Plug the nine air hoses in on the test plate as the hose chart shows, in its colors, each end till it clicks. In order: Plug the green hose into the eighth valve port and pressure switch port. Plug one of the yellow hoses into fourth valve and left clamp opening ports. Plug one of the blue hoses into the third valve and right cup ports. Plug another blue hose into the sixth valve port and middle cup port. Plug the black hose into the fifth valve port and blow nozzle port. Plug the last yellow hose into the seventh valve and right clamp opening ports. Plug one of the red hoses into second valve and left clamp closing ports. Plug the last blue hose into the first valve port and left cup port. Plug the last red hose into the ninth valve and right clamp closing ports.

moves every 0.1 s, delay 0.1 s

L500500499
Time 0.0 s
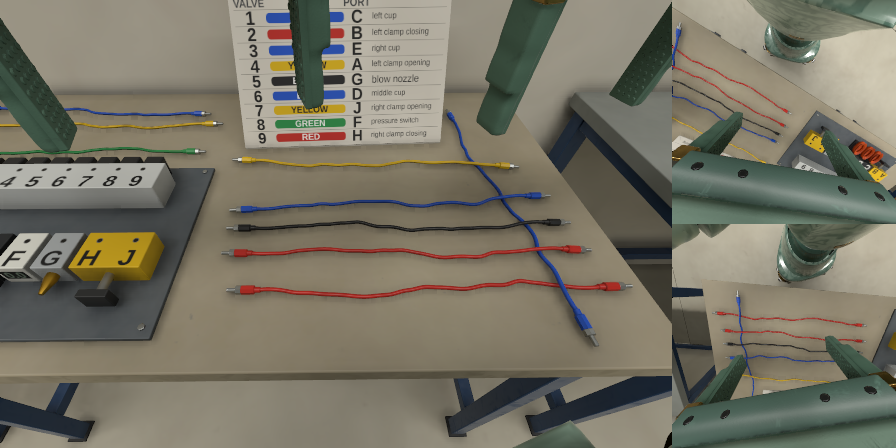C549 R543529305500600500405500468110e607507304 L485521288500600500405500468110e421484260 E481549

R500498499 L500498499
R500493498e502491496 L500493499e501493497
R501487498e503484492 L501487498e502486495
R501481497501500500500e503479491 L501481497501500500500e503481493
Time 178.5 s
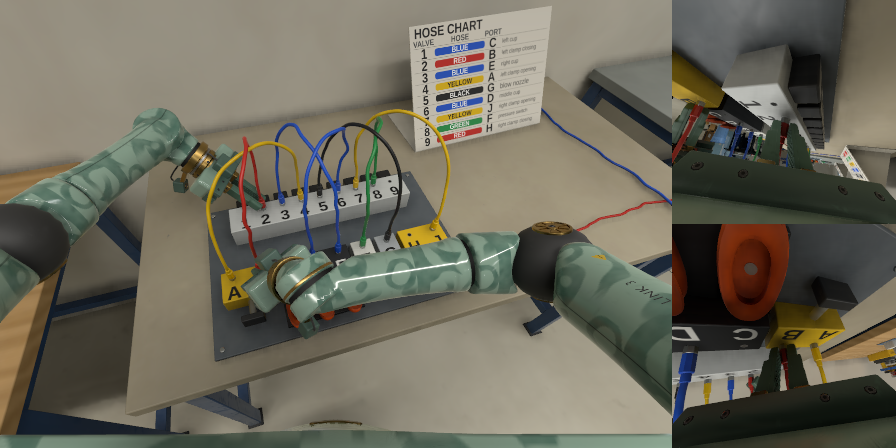C553 R467631324449570549431500428011e567582299 L463628361570570486521499598011e415572299 E500553

hold
R501499499
L500500500
R503494497499501500500 L495495501
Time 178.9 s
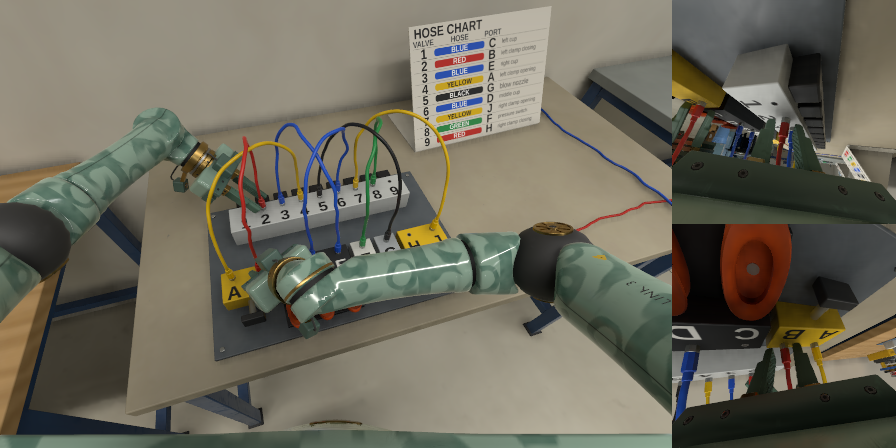C553 R467631324449570550431500428025e567582299 L463628361570570485521499598025e415572299 E500553

R509485492 L487486502501500501500
R514474488498502498500 L480476503502500503500
R517464487497504497500e509486508 L476469502503501505500
R519459488495506496500e506480511 L475466502505503507500
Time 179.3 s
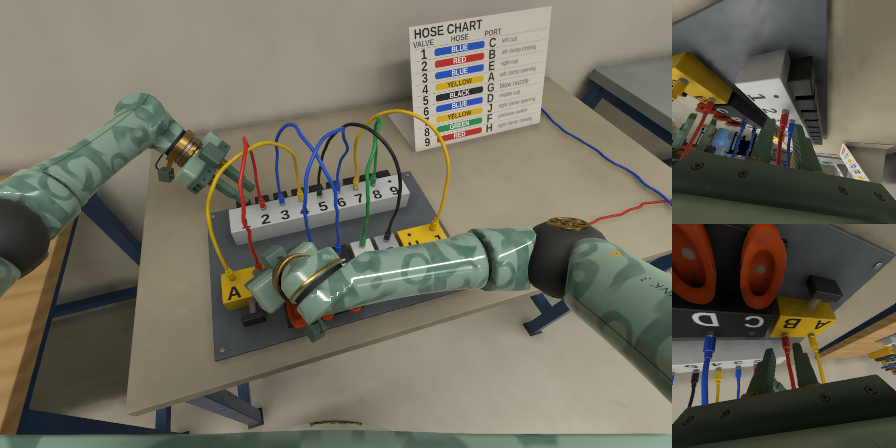C553 R472620320452572549428500430025e571578301 L455618362567573487522498598025e409567298 E500553

R519456489492507495500e501477513 L475465501507504509500
R520456490490508493505e497473514 L476464501508503511505
R520458489489509492500e495466516 L477465500508503513500
R520462490488509492500 L480468500509504514500
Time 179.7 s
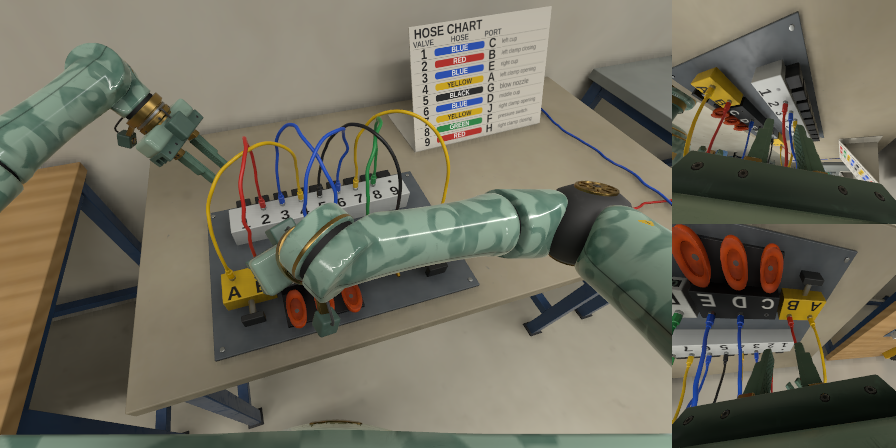C553 R481602315464582544421497439030e572567307 L444603363553584493527490596030e399558296 E500553

R520467491487508492500 L482474500510505514500
R520473491487506492500 L485478500509504514500
R520480491486506492500 L487482500509504514500
R521486490485505492504 L489486500509504514504
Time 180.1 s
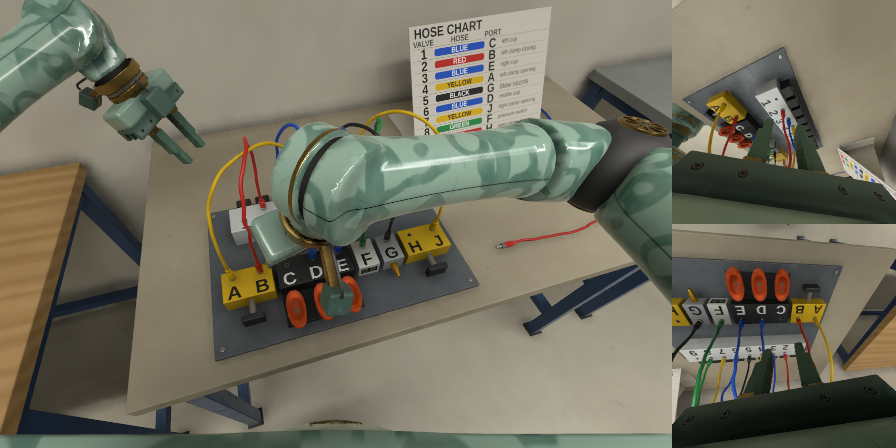C553 R490590312477593530414496449030e572551311 L437593363534594504536483592030e394552294 E500553

R522492489484504492500 L491491500509503514500
R523498488483503492500 L492495501509503515500
R524504487483502493500 L494499501509503515500
R519505490487501495500e511502498 L497501501507503511500
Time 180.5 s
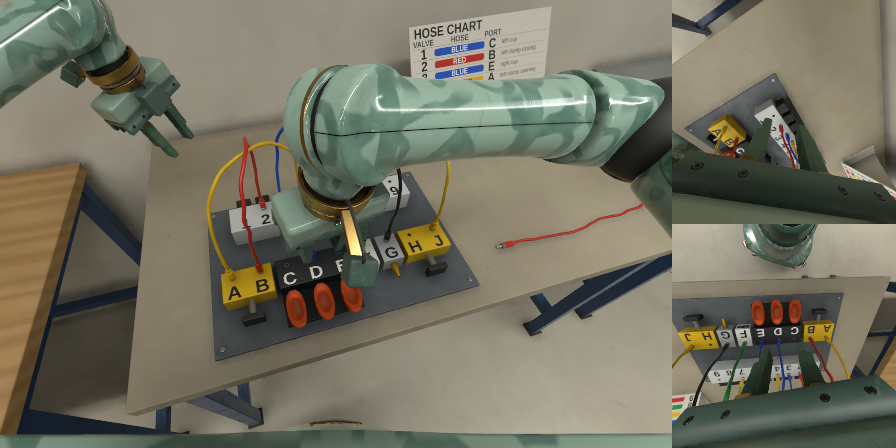C553 R501589306490599505412493454034e578544311 L433590364511598517546480587034e392549293 E500553

R509503495 L499501500
R501501498498500499500 L499500499501500501500
hold
L500500499
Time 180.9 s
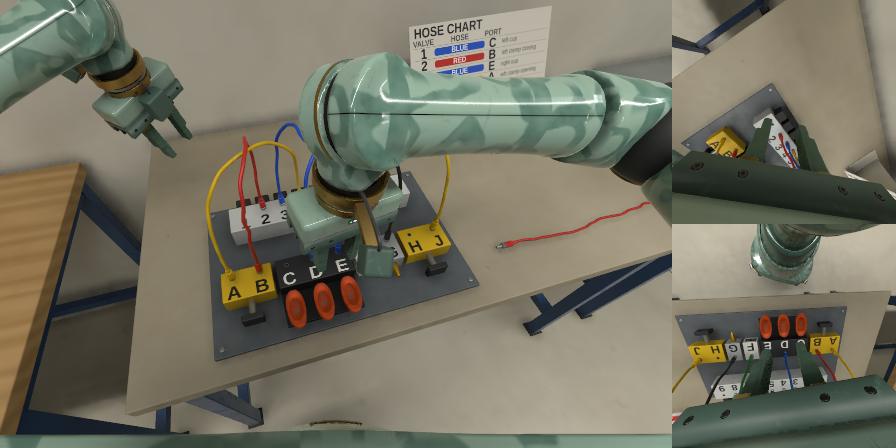C553 R502590305491600502411493454034e579545311 L433590363509598519547479586034e391549292 E500553

hold
B501499499
B503497498
B505495498
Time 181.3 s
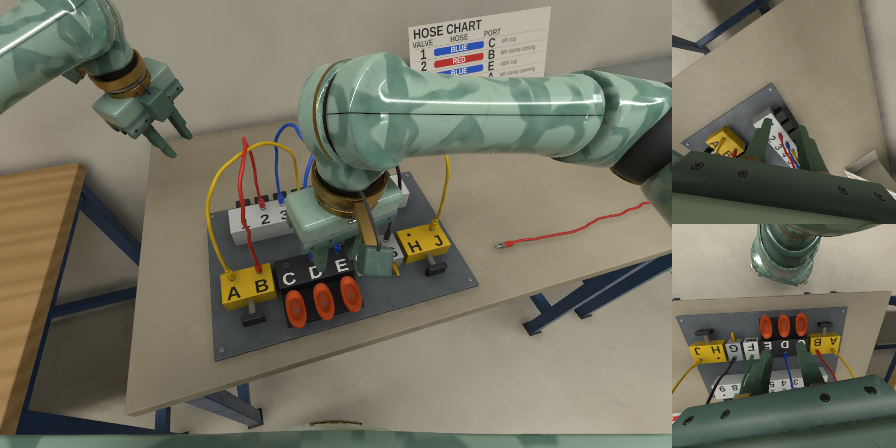C553 R502590305491600502411493454034e579545311 L433590364509598519547479586034e391549292 E500553

B506493498
B507491497
B508489495
B510488495
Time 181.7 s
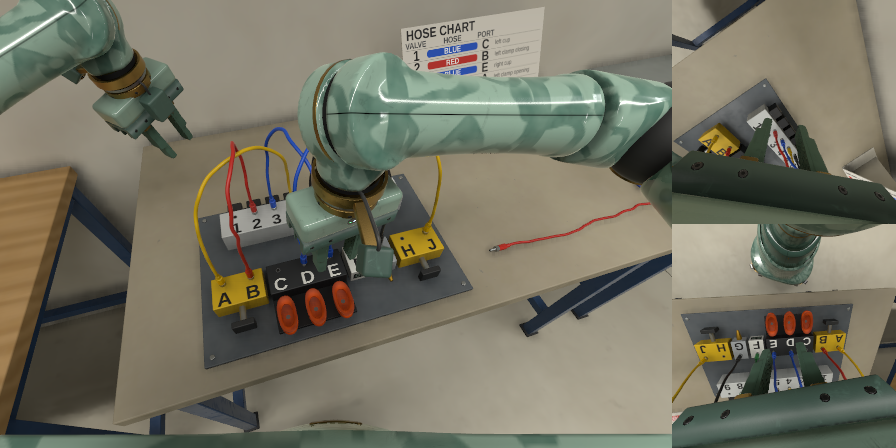C553 R502590305491600502411493454034e578545311 L433590364509598519547479586034e390549292 E500553

B512486494
B513484493
B514483493
B515482493
